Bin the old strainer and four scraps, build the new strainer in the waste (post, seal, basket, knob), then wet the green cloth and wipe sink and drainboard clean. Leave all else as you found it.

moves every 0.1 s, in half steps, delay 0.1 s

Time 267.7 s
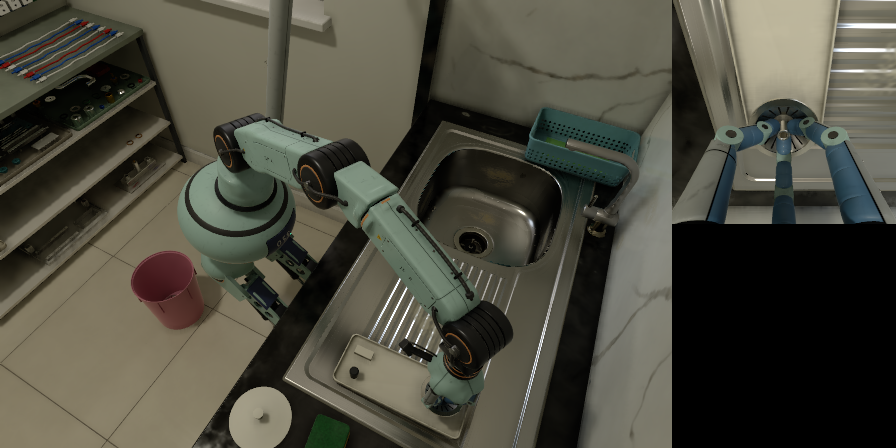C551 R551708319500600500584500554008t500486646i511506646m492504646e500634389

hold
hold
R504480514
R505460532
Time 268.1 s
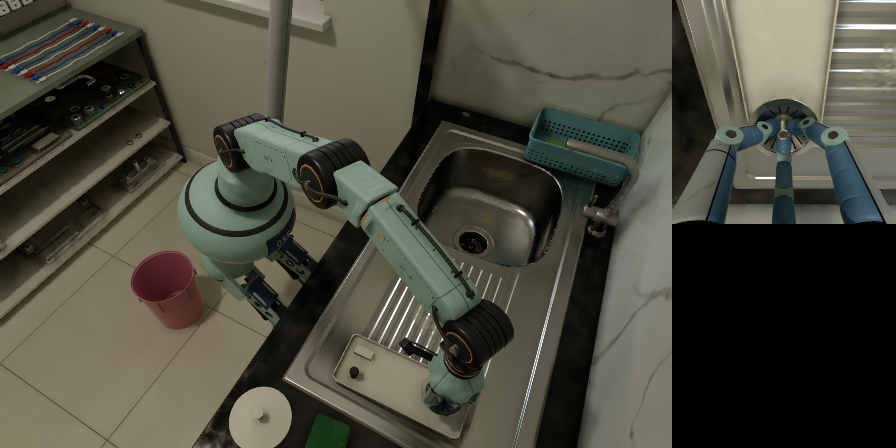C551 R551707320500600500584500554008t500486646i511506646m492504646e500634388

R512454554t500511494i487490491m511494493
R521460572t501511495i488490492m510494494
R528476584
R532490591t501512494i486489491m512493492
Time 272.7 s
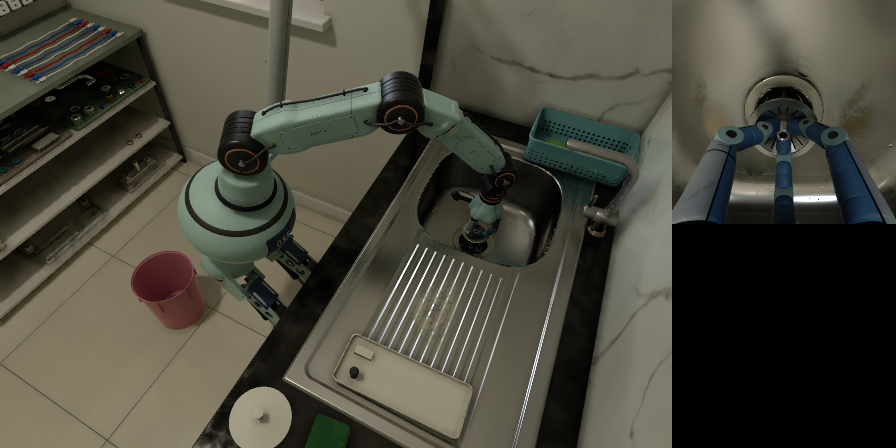C551 R603756454500600500584500554007t500486646i511506646m492504645e534641451

R502506499t501513494i487488491m508495495
R502510499t501512494i487489492
R501512497t501511494i488489492m507496496
R502512499t501511494
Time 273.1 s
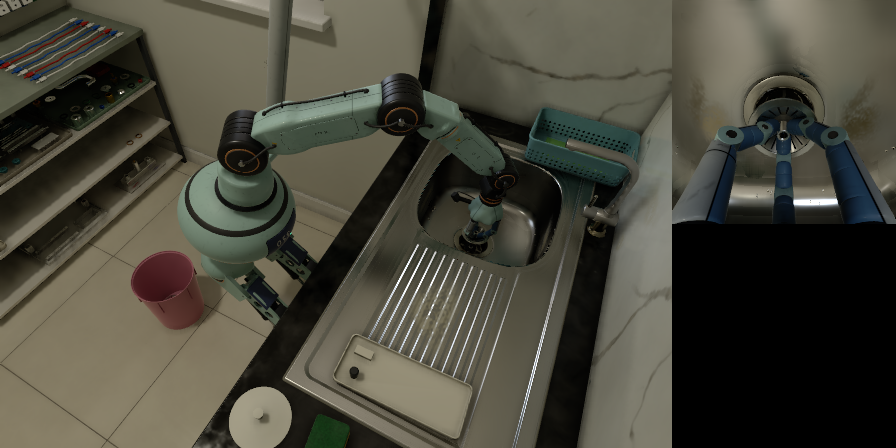C551 R604758454500600500584500554008t500486646i511506646m492504646e534642451

R502510499t501511494i488490492m506496496
R500510500t501511494
R500508500t501511495i489490492m506496497
R500508500t501510495
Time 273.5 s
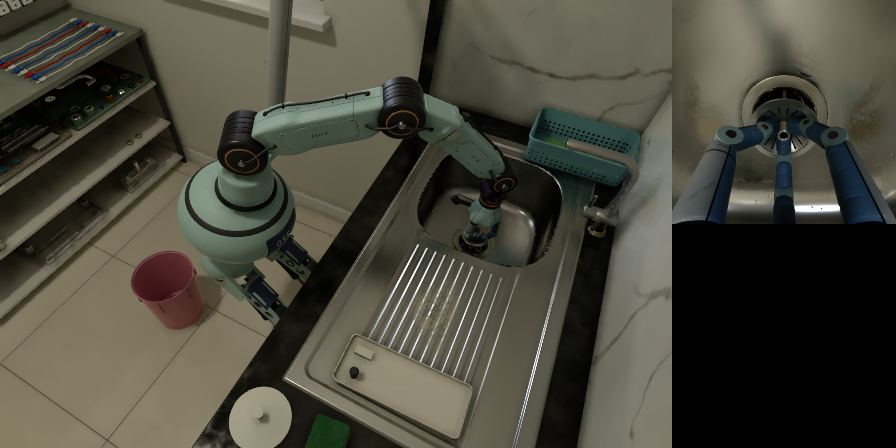C551 R604760454500600500584500554008t500486646i511506646m492505646e535644451

R500508500t501510495
R500508500t501510495
R499506498
hold
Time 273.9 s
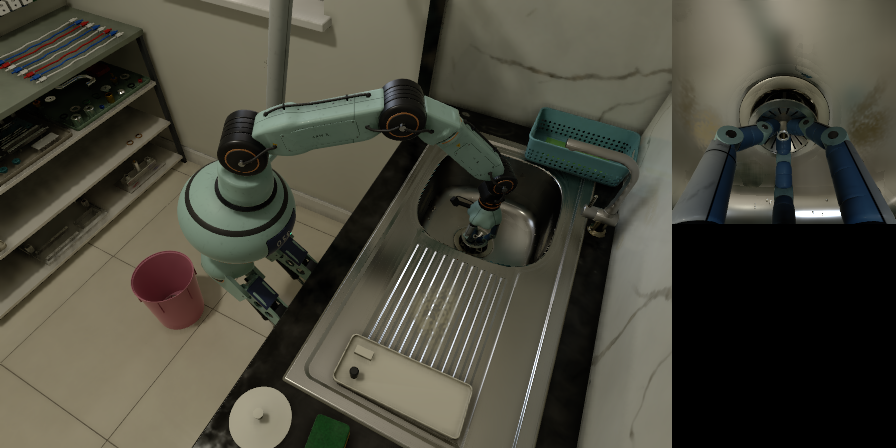C551 R604762454500600500584500554008t500486646i511506646m491504646e535646451

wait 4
R501502502
R501504502
R500506500
R500510500
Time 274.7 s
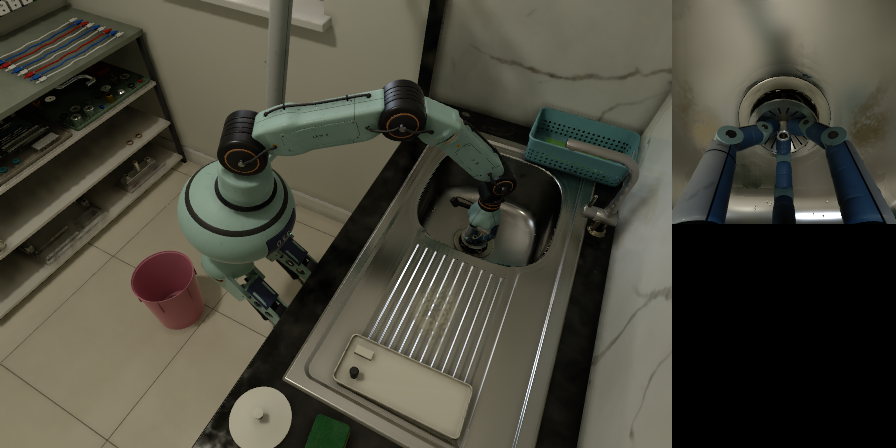C551 R604762454500600500584500554008t500486646i511506646m491504646e536646451

R500510500
R501510502
R501510502
R498510501
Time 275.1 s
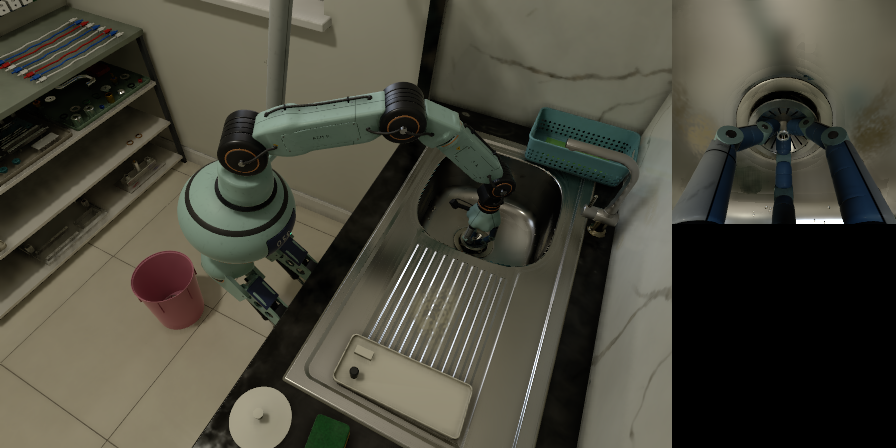C551 R604765454500600500584500554008t500486646i511506646m491504646e536648451

R498508501
R500506500
hold
hold
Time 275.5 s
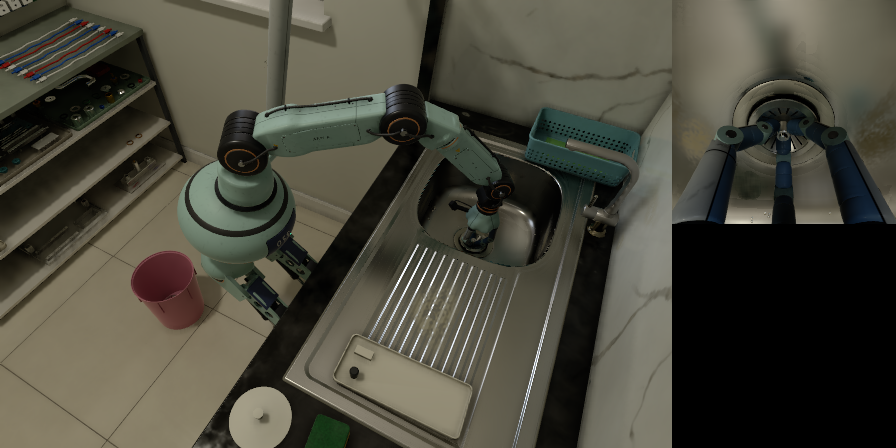C551 R604766454500600500584500554008t500486646i511506646m491504646e536649451

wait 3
R500502500
R500504500
R500506500
R501508502
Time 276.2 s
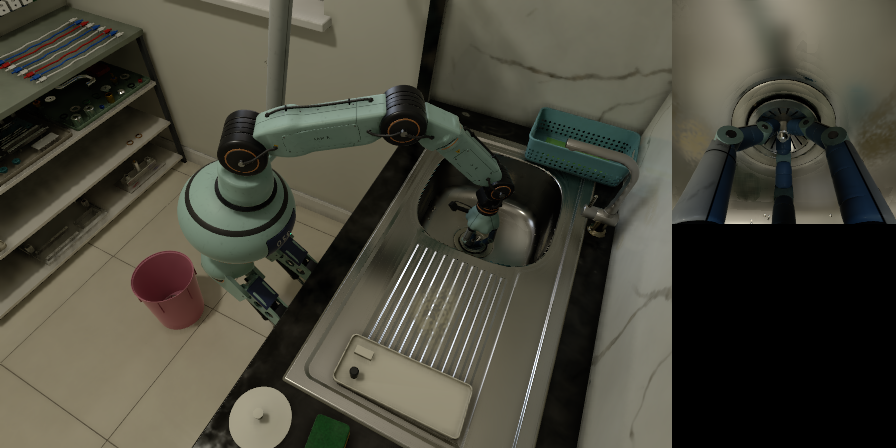C551 R604767454500600500584500554008t500486646i511506646m491504646e536649451

R499508503
R498506501
R499504498
R499504498t501510495i490490493
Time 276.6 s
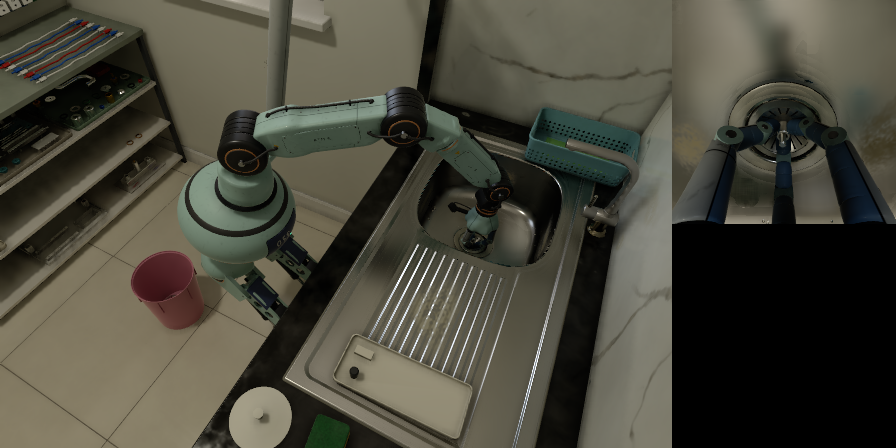C551 R604769454500600500584500554008t500486646i511506646m491504646e537651451

hold
hold
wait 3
Rt501505498i495495497m503498498
Rt500501500i499500500m501500500
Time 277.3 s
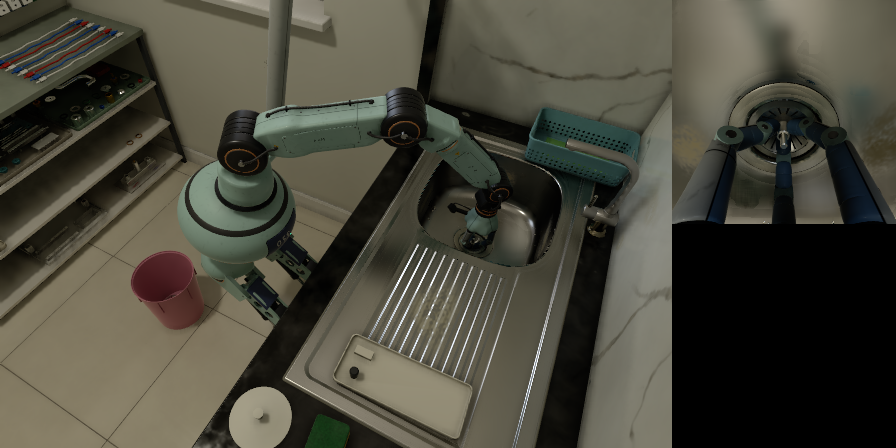C551 R604769454500600500584500554008t500486646i511506646m491504646e537651451

Rt500498500i502501500m498501500
Rt500497500i502501500m497502500
hold
hold
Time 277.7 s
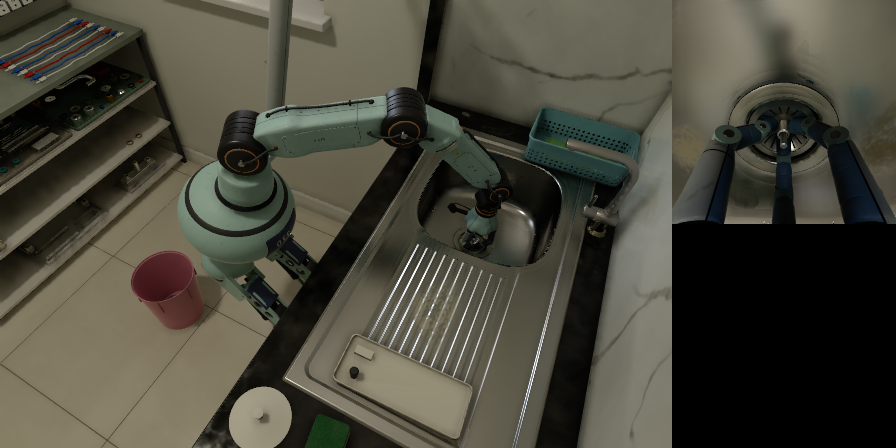C551 R604769454500600500584500554013t500484647i513507646m489506646e537651451

Rt500499500m499500500
hold
hold
Rt500499500
hold
hold
Rt500499500
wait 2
R500496500
R500490500
R500484500t500501500i501500500m497502500
